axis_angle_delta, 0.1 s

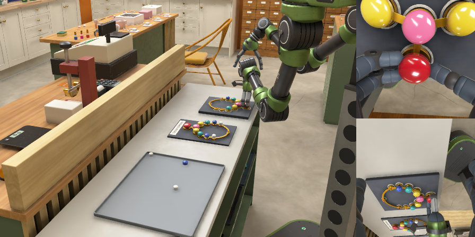R 700 -231 992, -14 22 -97, -84 -54 0, 126, tips 0 -75 146, 12 74 147, -12 74 147. L 530 -48 848, -4 7 -100, 53 -85 -8, 27, tips 0 22 129, 12 -22 131, -12 -21 130. Base. Camera -712 1380 1608, 72 -57 -41, -62 -79 0

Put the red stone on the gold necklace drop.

right position: 0.0 0.0 0.0
left position: 0.0 0.0 -0.2; gripper: 1.2; thumb: 0.0 -0.6 -0.3; index: 0.0 0.5 -0.1; middle: 0.0 0.6 -0.2
base: 0.0 0.0 0.0
